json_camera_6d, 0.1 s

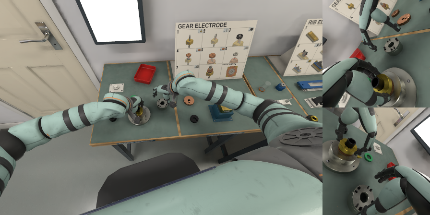R 4 -40 654, -1 51 86, -79 -53 30, 77, tips 13 -6 105, 20 84 105, 5 83 106. L -111 12 627, -2 51 86, -36 80 -49, 38, tips 13 -13 105, 20 -65 105, 5 -64 105. Base. Head -17 56. Camera 1425, 2 -51 -86
{"right": {"position": [0.004, -0.040, 0.654], "rotation": [-0.615, 0.673, -0.410, -0.788, -0.535, 0.305], "gripper": 0.077, "thumb": [0.013, -0.006, 0.105], "index": [0.020, 0.084, 0.105], "middle": [0.005, 0.083, 0.106]}, "left": {"position": [-0.111, 0.012, 0.627], "rotation": [0.934, 0.318, -0.164, -0.357, 0.796, -0.488], "gripper": 0.038, "thumb": [0.013, -0.013, 0.105], "index": [0.020, -0.065, 0.105], "middle": [0.005, -0.064, 0.105]}, "base": [0.000, 0.000, 0.000], "head": [-0.300, 0.978]}

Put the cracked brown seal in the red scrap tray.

{"right": {"position": [0.004, -0.043, 0.650], "rotation": [-0.615, 0.674, -0.409, -0.788, -0.535, 0.305], "gripper": 0.061, "thumb": [0.013, 0.004, 0.105], "index": [0.020, 0.079, 0.105], "middle": [0.005, 0.077, 0.106]}, "left": {"position": [-0.111, 0.002, 0.608], "rotation": [0.934, 0.318, -0.164, -0.357, 0.797, -0.487], "gripper": 0.024, "thumb": [0.014, -0.030, 0.102], "index": [0.019, -0.055, 0.104], "middle": [0.005, -0.054, 0.103]}, "base": [0.000, 0.000, 0.000], "head": [-0.298, 0.978]}
